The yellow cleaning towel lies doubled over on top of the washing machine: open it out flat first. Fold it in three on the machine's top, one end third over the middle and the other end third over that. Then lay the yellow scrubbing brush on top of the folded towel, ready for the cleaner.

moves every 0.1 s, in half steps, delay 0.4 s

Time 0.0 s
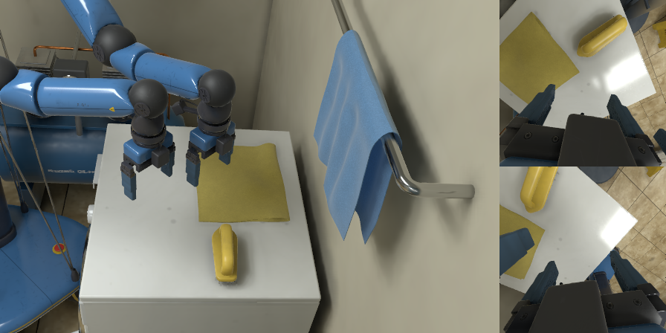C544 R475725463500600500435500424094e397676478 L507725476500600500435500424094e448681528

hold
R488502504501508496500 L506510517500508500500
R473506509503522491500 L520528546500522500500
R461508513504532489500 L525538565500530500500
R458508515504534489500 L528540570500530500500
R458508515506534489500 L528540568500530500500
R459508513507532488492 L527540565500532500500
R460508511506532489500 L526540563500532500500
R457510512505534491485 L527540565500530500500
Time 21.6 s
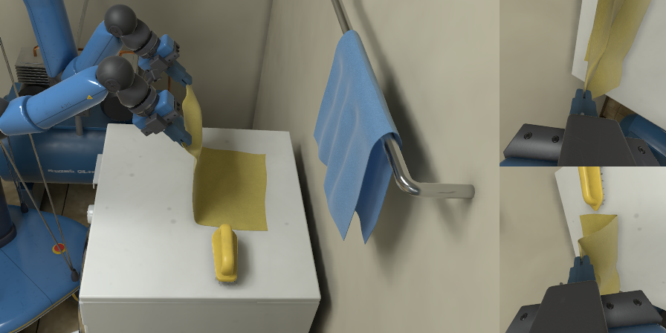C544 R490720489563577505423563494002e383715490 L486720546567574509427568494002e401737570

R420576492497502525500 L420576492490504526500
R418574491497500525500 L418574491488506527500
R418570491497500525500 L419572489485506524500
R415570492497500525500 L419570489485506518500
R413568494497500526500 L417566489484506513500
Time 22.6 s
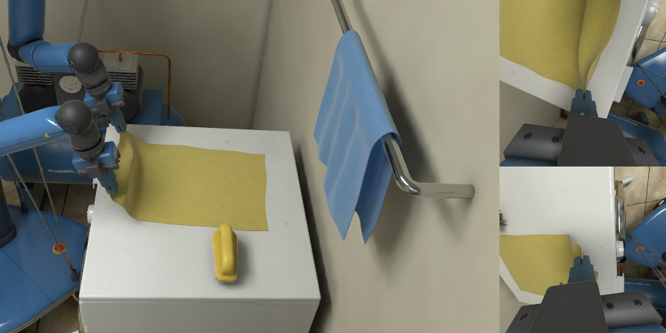C544 R446760485525597502404525492002e355732490 L442761542536593495407536493002e368730602

R492506499499500504500 L491506497499500504500
hold
hold
hold
R500500500500500500540 L500500500500500500540
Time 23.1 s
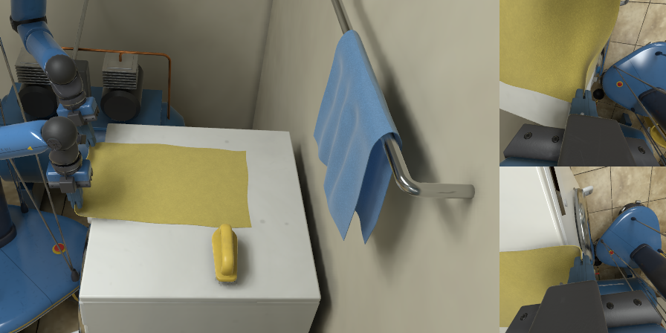C544 R428771484508600501401508492002e347734491 L425772540528595488404527493002e369724616

R500500500500500500540 L500500500500500500540
R500498500500500500540 L500500500500500500540
R500498500500500500540 L500500500500500500540
R500500500500500500536 L498500499500500500531
hold
hold
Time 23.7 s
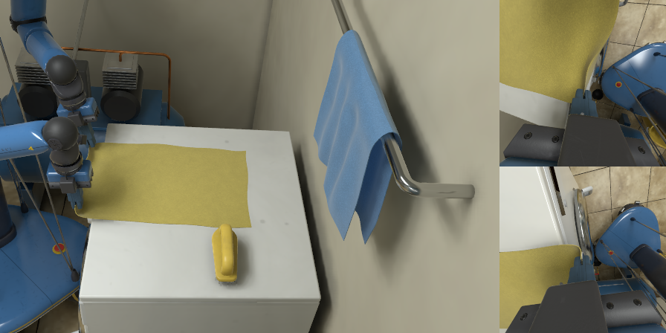C544 R429771484507600500401507492008e348734491 L425772540527595488404526493013e369725615

hold
hold
hold
hold
hold
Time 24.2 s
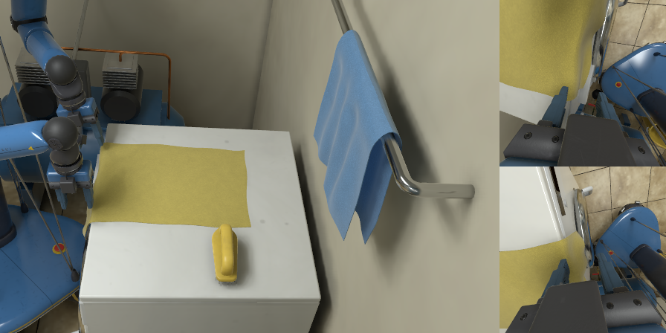C544 R429771484507600500401507492052e348734491 L425772540527595488404526493051e369724616

R504496495501500492500 L522490498495500509514
R506490489502500484500 L543480494490502516500
R506488485501500479500 L550476493487502517521
R508488484503500474500 L561482484495502513500
R513484483504500467500 L579492469506500507509
R514482480502500465500 L590500458512500502500
R514480480502500465500 L590502452513500500506
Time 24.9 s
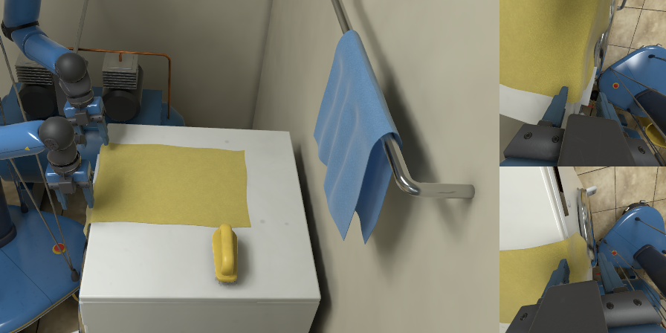C544 R430769482517598501402518492052e344735490 L433769539518597482402517492070e363729601

R510484484501500473500 L589504450513500500500
L587504449513500500507
L586504451513500500500
L588504451511498500500
L585510459509498505500
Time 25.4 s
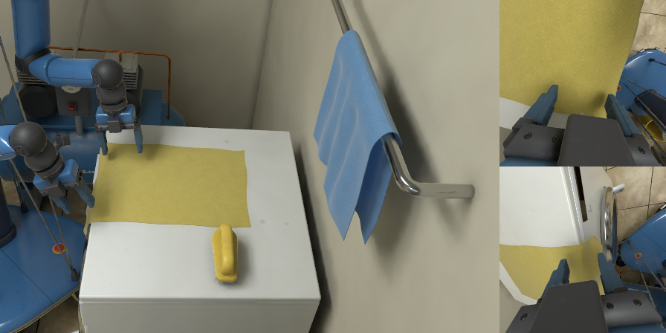C544 R433765477544590504411544493052e332737491 L454768530515598489401514494085e387738579

L578518473506500517500
L558526487501500520500
L533530497499500515500
L515526501
L504518501499500502500
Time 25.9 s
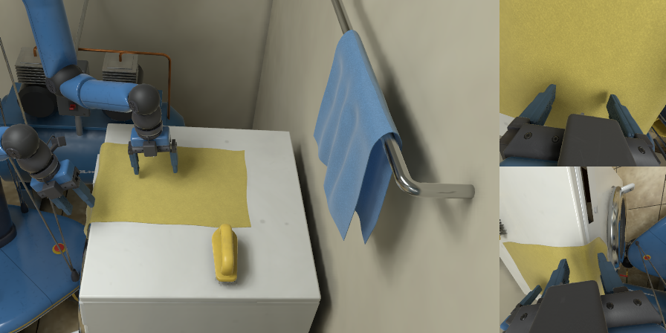C544 R433765477547588504412547493052e331737491 L477771517510600500401510495092e412735561

L514516503
L536516507
L559516509500498500500
L573516510
L579516510500496500500
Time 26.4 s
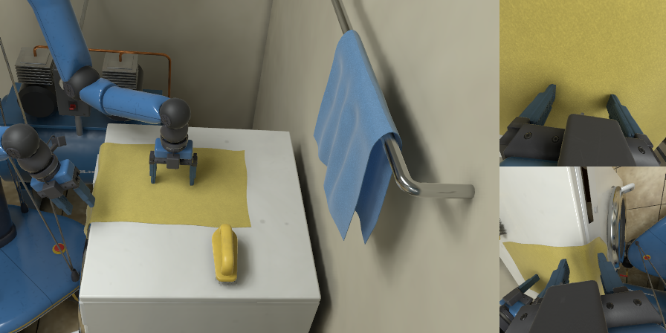C544 R433764477547588504412547493052e331737491 L484776516500600500400500495092e419732558

L581516513
L558516511
L526516505
hold
L501516503
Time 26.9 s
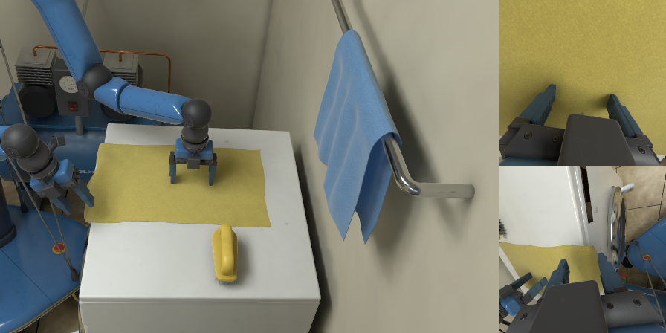C544 R433765477547588504412547493052e331737491 L502776518500600500400500493092e433726554

hold
hold
hold
R506502500
hold
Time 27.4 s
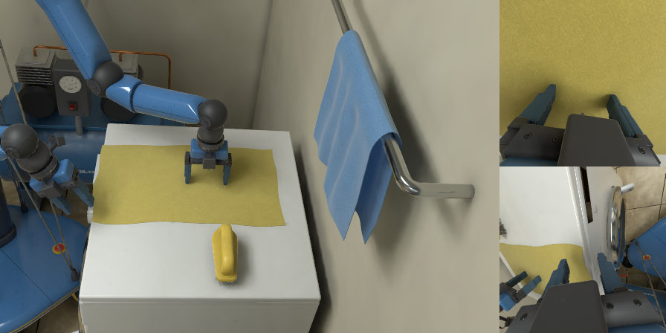C544 R433765477547588504412547493052e331737491 L507776519500600500400500493092e436724554

hold
L497510503501500498500
R506502502 L478482502500500494500
R508502507 L454454504502500488494
R505502510 L433454514502498484496
R501500509 L414476524502498482490
R501500509 L406492529504500482500
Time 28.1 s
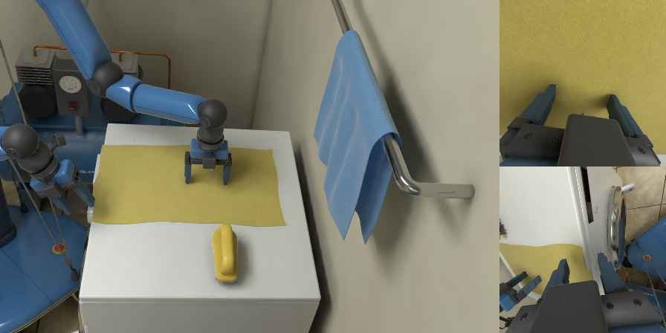C544 R433765477547588504412547493052e332737491 L506775519501600500400501493092e433726555

R505502510 L409498528506500485490
R507504509 L411502529505498487500
R507504509 L410502531504500484494
R505502508 L410502531504500484500
R503502510 L410500531504498484494
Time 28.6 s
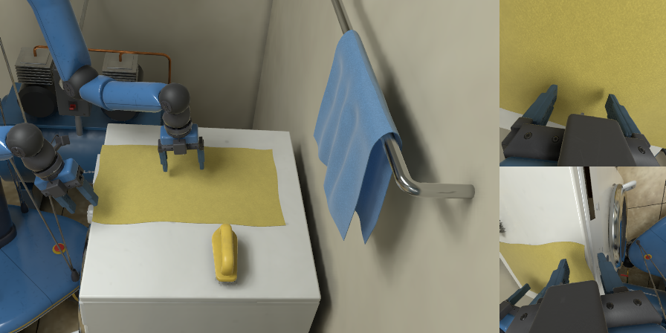C544 R435766480547588504412547493052e332737491 L486768524516599502402516492078e410736564

R503502510 L410500531504498484500
R505502508 L411500529503500486494
R505502508 L411500527503500486500
R505502508 L411502529505500487494
R505502508 L411502529506500485500
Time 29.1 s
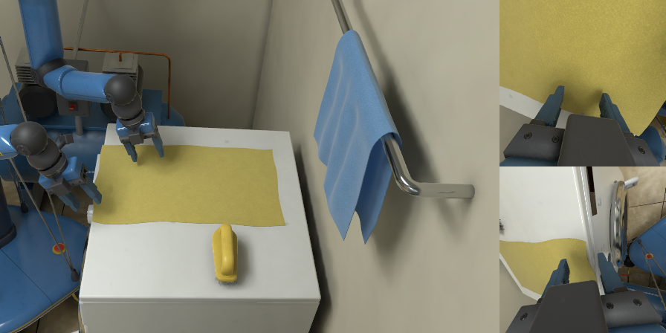C544 R436767482547588504412547493052e333737491 L459768533533594507406533492064e385737582

R505502508 L418500527503500486500
R502502505 L451500518501500492500
hold
R500502500
hold
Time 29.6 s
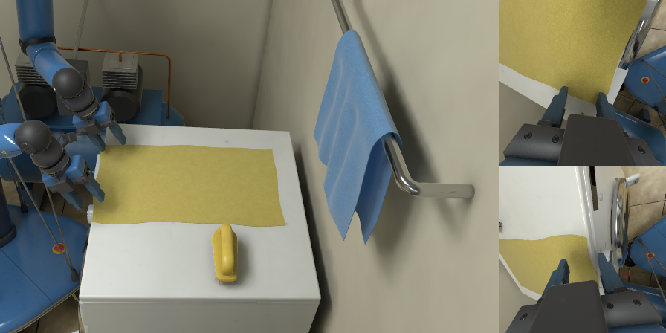C544 R438767484547588504412547493052e334737492 L437768540545589510411545494052e381730609

hold
hold
R497498501
R496498500
hold
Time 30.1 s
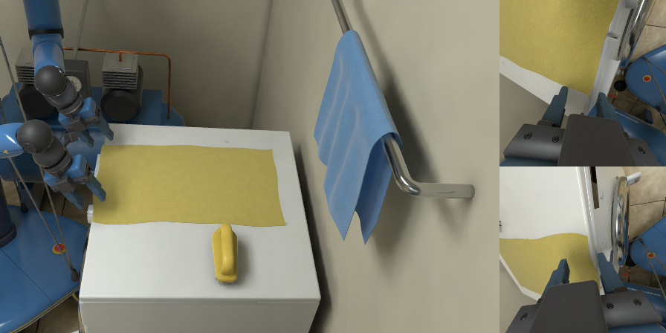C544 R438767485547588504412547493052e334737492 L433768541547588510412547493052e382730611

hold
R505520493501498496500 L499520491500496496500
R509540488501496492500 L498540482501494492500
R509544488501496492500 L500544483501496492500
R505538491 L500538487500498496500
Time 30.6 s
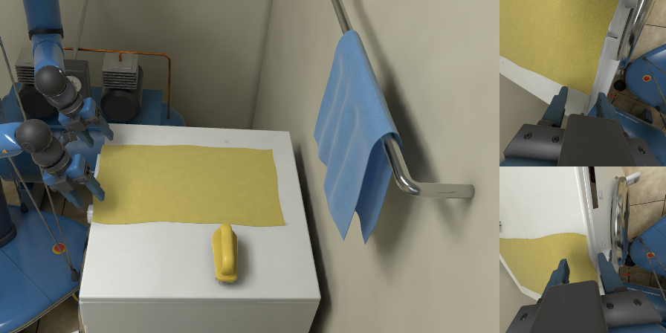C544 R437767485547588504412547493052e334737492 L433768542546588510412547494052e382730611

R501532496501498498500 L500532496
R498526499 L498528499
R487516500 L493516502
R479506499 L487512501501500503500
R475506497 L483512500
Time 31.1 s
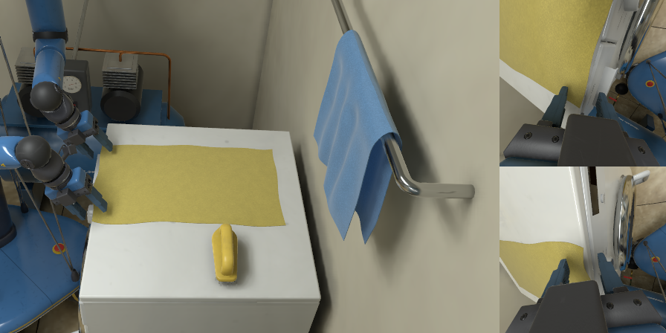C544 R439777483551586506414551491052e331737492 L433778538551585512415552491052e385731609

R480504497500500500494 L485512501503500503494
R500500500502500490500 L505506504503500492500
R521494501501500479491 L524502505504500482490
R529486502503500475500 L530494505505500481500
R526482503503500480500 L528486504504500484500
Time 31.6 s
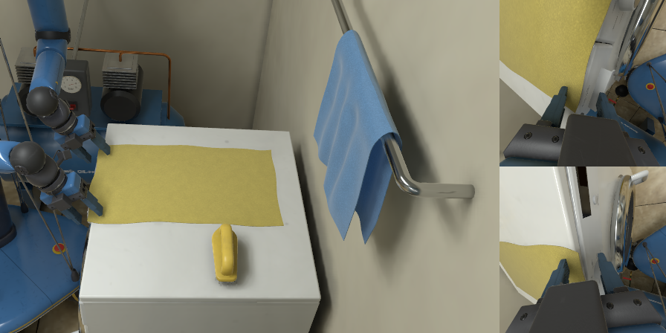C544 R435779482552585506415552491052e326738492 L430779538553584512416554490053e389731610

R516474502 L516476502502500490500
R506472500500500496500 L504472501
R502480501 L499482502
L500494500
hold
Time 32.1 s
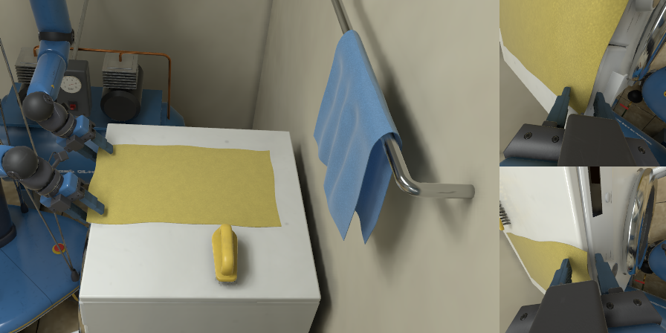C544 R440776483566575508425566492043e323738493 L436777538565574514426567492043e390731610

R500500500500500500460 L500500500500500500460
R500500500500500500460 L500500500500500500460
R500500500500500500460 L500500500500500500460
L500498500500500500461
R500500500500500500461
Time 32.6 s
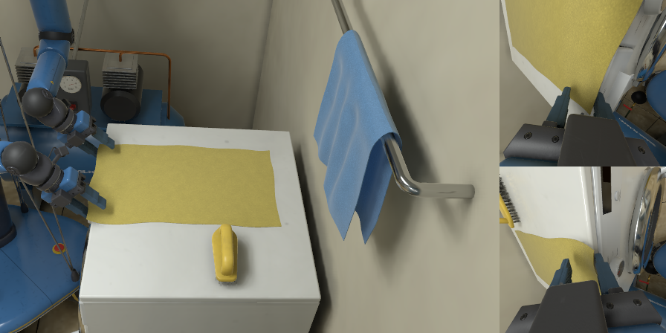C544 R441773483567574507426567492043e323738493 L436774539566574514426567492043e390731610

L515486501
hold
hold
hold
L496498499
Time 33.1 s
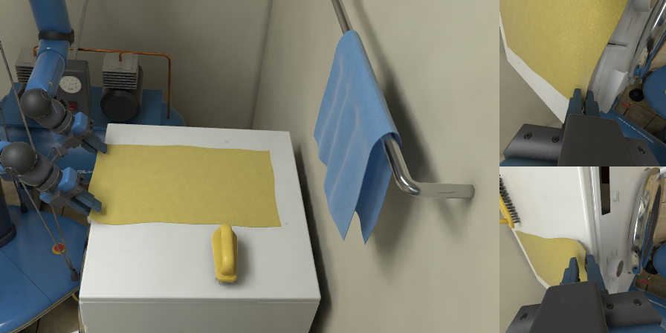C544 R440772482567574507426567492003e323738493 L435773538565575514426566492002e389731610

hold
hold
R504500501
hold
R500500500 L500500500
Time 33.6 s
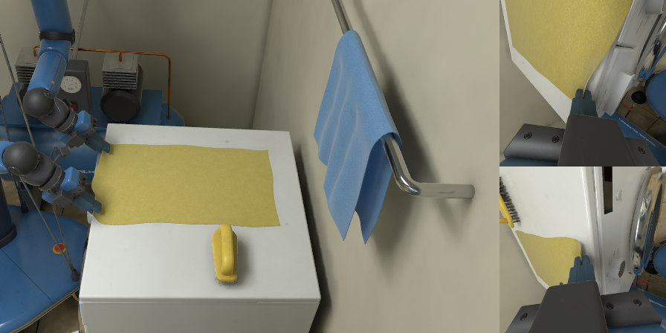C544 R441773483567574507426567492002e323738493 L436774539566574514426567492002e390731610

hold
R511492500501502509500 L510492502499500508500
R532478499497502525500 L530478507499502525500
R549466499496504535500 L546466508498504533500
R556464499497504537500 L554464509496504535500
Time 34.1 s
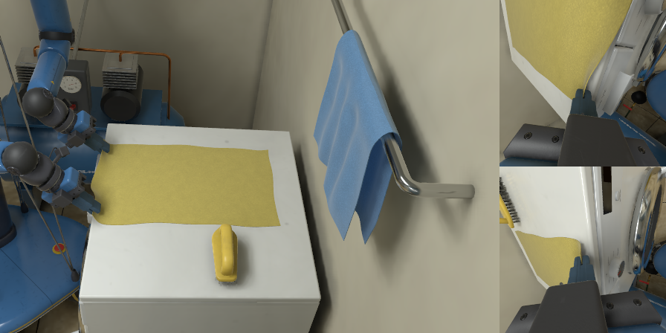C544 R441773483567574507426567492002e323738493 L436774539566574514426567492002e390731610

R560462499497504537500 L560462509493504530500
R564460500497502537500 L567458510493504519500
R568462501495500537500 L573462510493504512500
R570468500495500537500 L577470511493504512500
R576476502495502530500 L579482510495502513500
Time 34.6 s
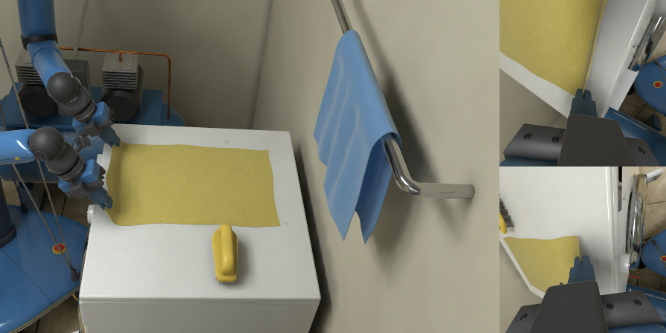C544 R451766483546589505412546493002e351733490 L446767540545589510412546492002e376734597

R584490503496502516500 L582496509497500514500
R585508501 L582512509500500513500
R583522501500500496500 L578524509501500513500
R577530500500500487500 L572528507503498514500
R570530500499500478500 L563528508503498514500
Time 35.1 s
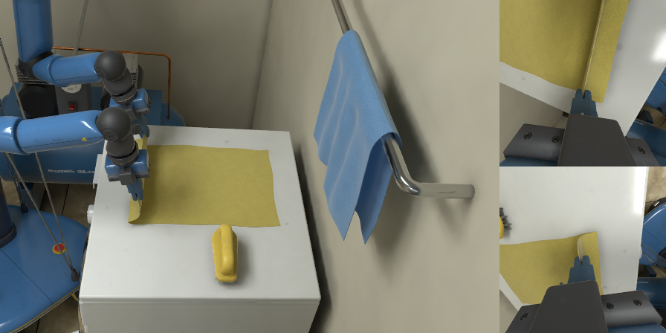C544 R471758484517599502402517493002e385713489 L467759542533594501406533493002e388738577

R564530500500500470500 L555528507505498515500
R556528499500500464500 L549526505507498515500
R549526499502502460500 L545526506507498515500
R546526498502502460500 L545526506507498515500
R537524497500500466500 L537522503506498513500
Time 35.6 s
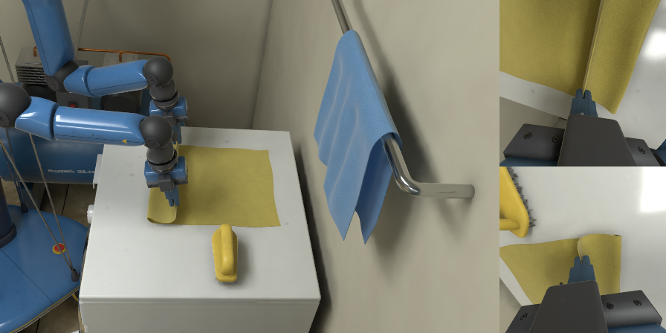C544 R492764486526597503404526492002e398698489 L488765544520598502402521493002e408736569

R521512495499500478500 L518512502505498508500
hold
R500500496499502497500 L497502501502500501500
hold
hold
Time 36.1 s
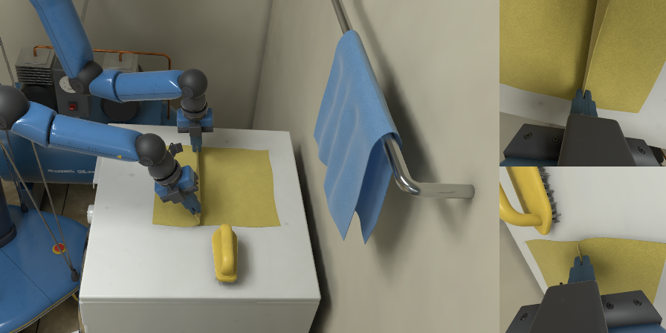C544 R504771487554584505416554493002e394703489 L500771545507600506401508493002e422733565

R500500500500500500500 L500500500500500500500
hold
hold
hold
hold
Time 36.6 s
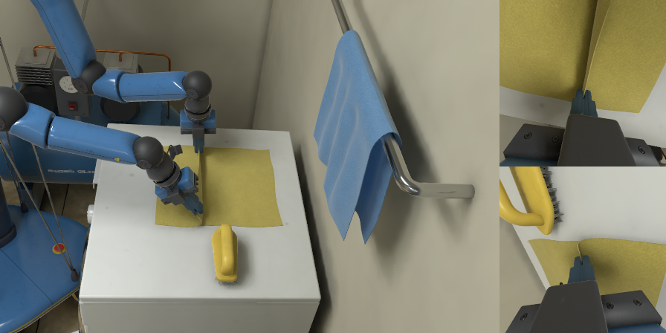C544 R504771487555583505417555494002e394703489 L500771545507600506401508493002e422733565

R500498500500500500500 L500498500500500500500
hold
hold
hold
R500500500500500500540 L499500502500500500540
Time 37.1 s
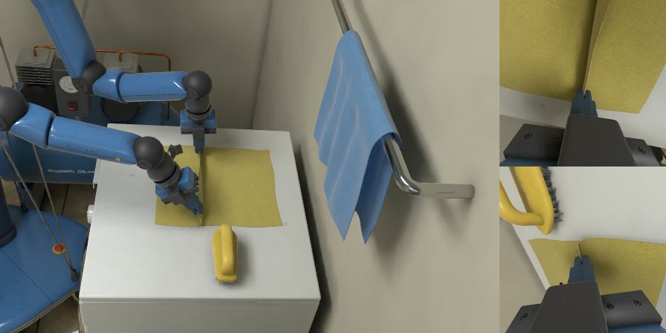C544 R504771487555583505417555494002e394703489 L500771545507600506401508493002e422733565

R500500500500500500540 L499500502500500500540
R500498500500500500540 L498500499500500500540
R498500499500500500540 L498500499500500500540
R498500499501500498532 L500498500500500500536
hold
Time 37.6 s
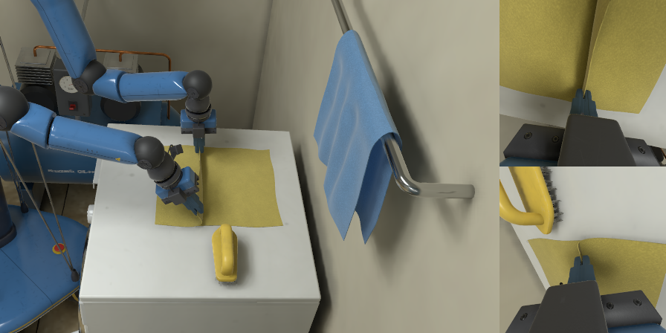C544 R504770487555584506417555494005e395702489 L500771545508600505401508493002e422733565

hold
hold
hold
hold
hold
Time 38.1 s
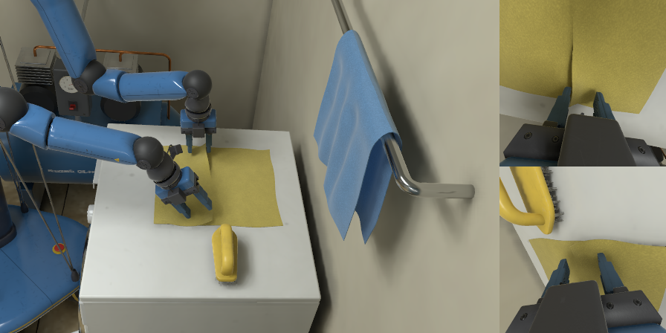C544 R504770487555583506417556494051e394703489 L500771545508600505401508493046e422733565

hold
R522482499498502489500 L497484501500500496500
R538464495499502478500 L496468499496500488505
R523454489499500485500 L500466487494500487500
R494456481499500497500 L507472475494500493514
R460464470500500513500 L513482458496500500500
R432472460499500525500 L517494447497500508519
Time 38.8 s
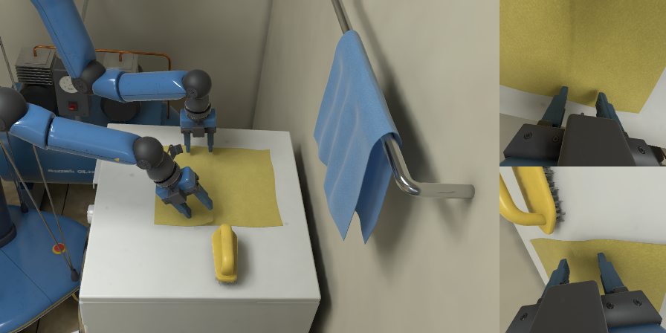C544 R507768487560580505420560494052e394703489 L500769545510599505401511493052e420733566

R420474458497500531500 L519500441498500510500
R420474458497500531500 L519500441498500510510
R420472458499500532500 L519500443498500510500
R418472457498500533500 L519500443498500510509
R417470459496500533500 L519502443499502508500
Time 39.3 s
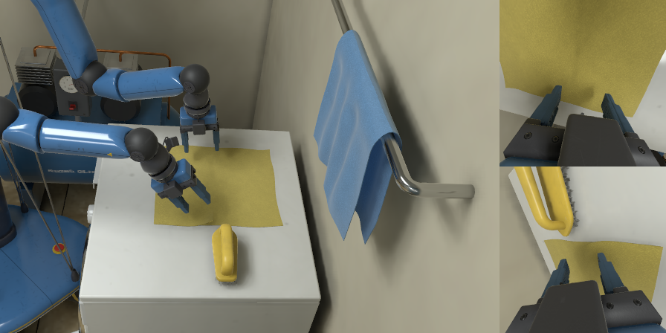C544 R499758480553585504416553494052e387711485 L503764535511599501401511492075e427730561

R423474461497500531500 L519502449499500508500
R451484476499500521500 L512500468
R482494491
hold
hold
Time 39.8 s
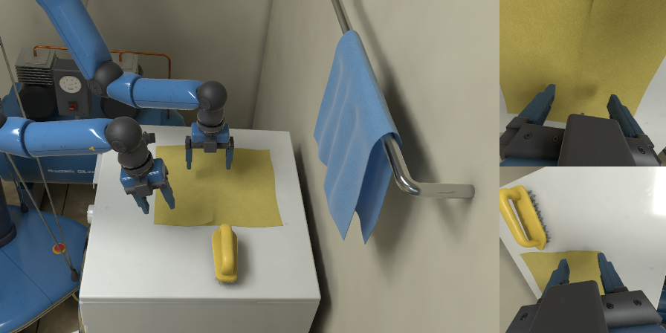C544 R476750468527596502404527493052e384713481 L508765519502600500400502493094e438723552

hold
hold
L512522502
L521544506
L521548508
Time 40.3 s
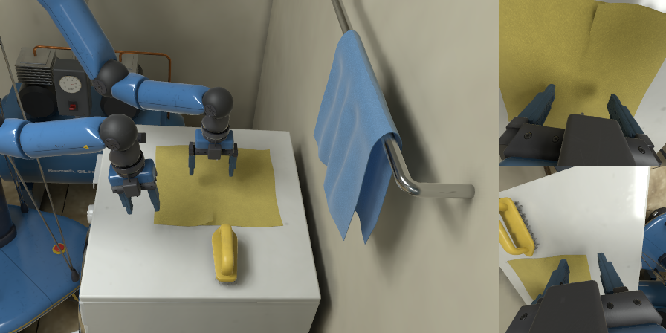C544 R472749466521598501402521493052e384713480 L510765516501600500400501492094e439722552

L515540506
L508532503
L502526501500496500500
R496500499 L490518505500484500500
R494502498501500498500 L480518508501470498500
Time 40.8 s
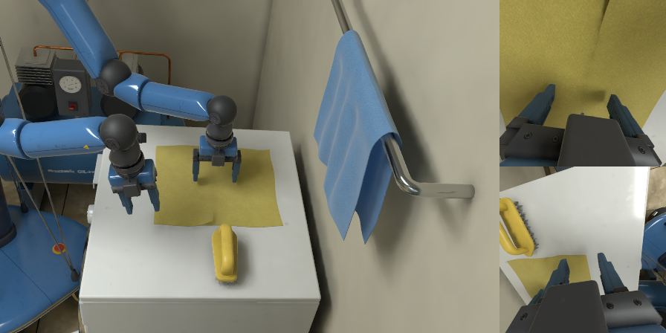C544 R472749466521598502402521493052e385713480 L513773517500600500400500492094e441721552

R494502498 L475518510501462498500
R494502500501500498500 L472518511501462498500
R494500500 L472518513501462498500
R492500499501500498500 L472518513501462498500
R492500499 L470518512503462499500
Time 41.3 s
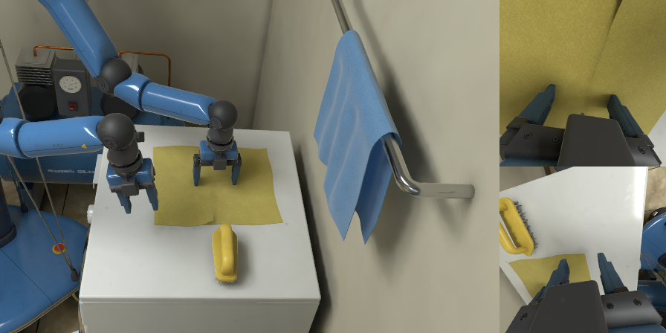C544 R471749466522598502403522493052e383714480 L512776519500600500403500477093e440722553

R492500497501500498500 L470518512502462501500
R494500498499500497500 L472518511502462501500
R494502500499500497500 L472518511503462499500
R494500500 L472518511502462501500
R492500497501500498500 L472518511502462501500
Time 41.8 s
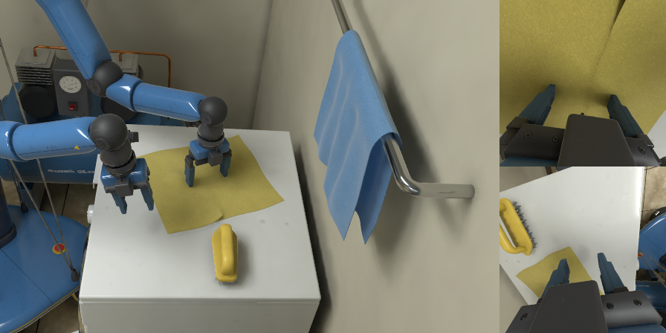C544 R468748466524597502403524493052e380716480 L505776521500600499417499445093e433726556

R492500497 L473518509502462501500
R492502499501500498500 L473518509502462501500
R494502500 L474518507502462501500
R494500500501500498500 L474518507502462501500
R492500497501500498500 L474518507502462501500
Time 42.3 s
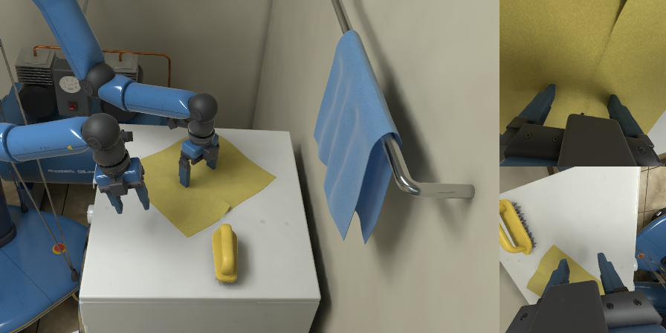C544 R466748465526596502404526493052e377719481 L500776524500600499441499419094e428729558

R492502497501500498500 L475520506501462503500
R494502500501500498500 L475520506501462503500
R494500500499500497500 L475520506501462503500
R494500500 L475520504501462503500
R492502499501500498500 L475520504501462503500
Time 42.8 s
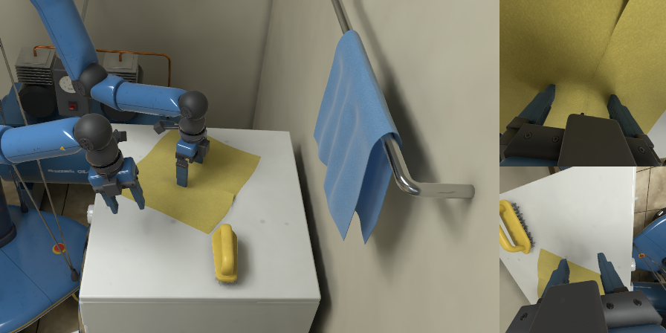C544 R463748465528596502404528493052e374721481 L494776525501600499472499404094e423732560

R494500498 L477520504501462503500
R494500498501500498500 L478520502501462503500
R494502500 L478520501501462503500
R494502500501500498500 L478520501501462503500
R494500500501500498500 L480520501501462503500
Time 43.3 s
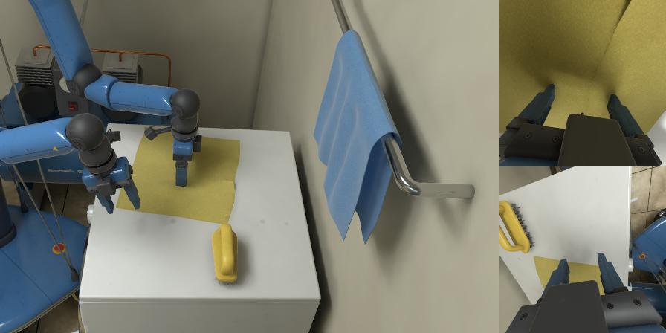C544 R460748465531595502405531493052e371723481 L489776526501600499510499401094e419733562

R494500498501500498500 L481520499501460503500
R494502498499500497500 L481518499499460502500
R492502497499500497500 L481520499499462502500
R492500499501500498500 L484520498501462503500
R494500500501500498500 L484520496499460502500
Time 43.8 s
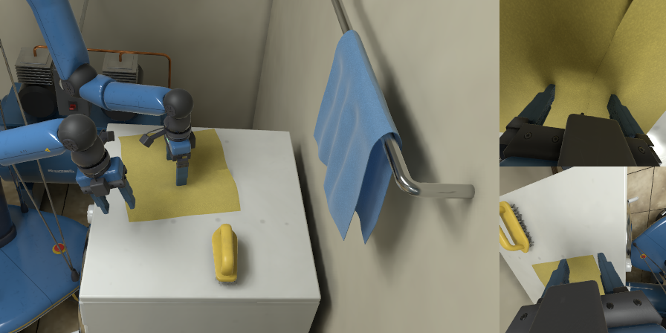C544 R458748465532595503406533493052e368725481 L485776525501600499541499409094e416734563

R494502498501500498500 L484518496500460500500
R494502498 L485520494501460503500
R494502500501500498500 L486520493499460502500
R494502500 L487518495499462502500
R494500498501500498500 L488520493499462502500
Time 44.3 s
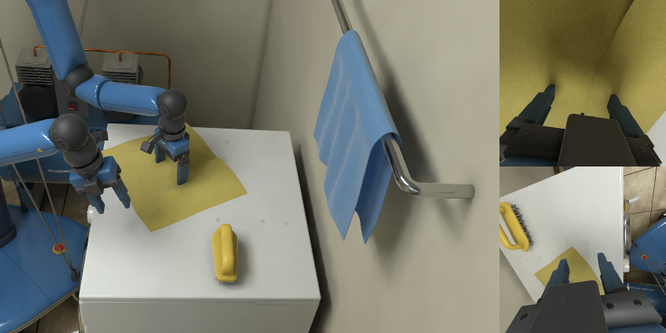C544 R455748465535594503407535493052e365727482 L481776524501600500572499431094e413735563

R494502498501500498500 L488520491500460500500
R494502500 L488520491499460502500
R494500500499500497500 L489520490499460502500
R494500498 L491518490500460500500
R494502498501500498500 L491520490499464502500
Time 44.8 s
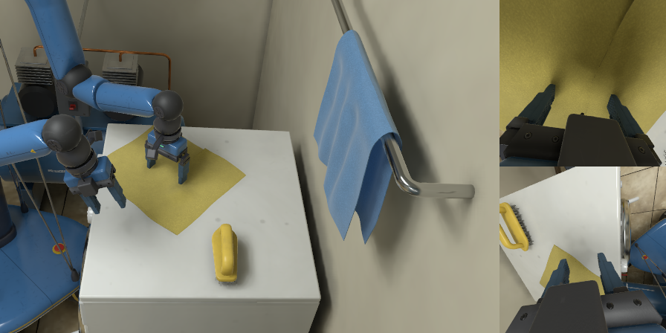C544 R453748464537593503407537493052e362728482 L479776522501600500590499457094e412735563

R496502499 L494520493499476502500
hold
hold
hold
hold
